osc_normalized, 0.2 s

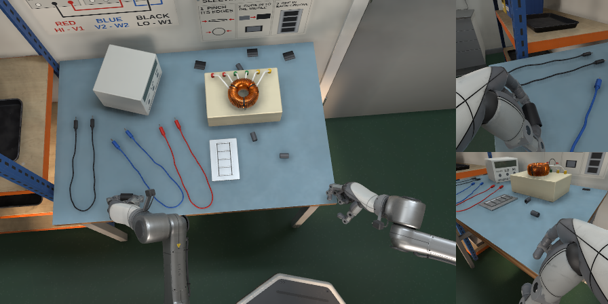R 457 21 32, -34 47 -82, 81 59 0, 27, tips 15 21 122, 17 81 123, 7 47 80, -11 43 71. L 381 652 29, 52 10 -85, 20 -98 0, 13, tips 16 -30 122, 18 -71 123, 7 -47 78, -11 -44 69. Base. Camera 165 269 1382, 29 7 -95, 18 -98 -2

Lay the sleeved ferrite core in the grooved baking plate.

[0.000, 0.000, 0.000, 0.000, 0.000, 0.000, 0.49, 0.000, 0.000, 0.000, 0.000, 0.000, 0.000, 0.000, 0.000, 0.000, 0.000, 0.000, 0.000, 0.154, -0.207, 0.077, -0.001, -0.001, 0.013, 0.78, 0.000, 0.000, 0.000, 0.000, 0.000, 0.000, 0.000, 0.001, 0.006, 0.000, 0.000, 0.000, 0.000, 0.000, 0.000]
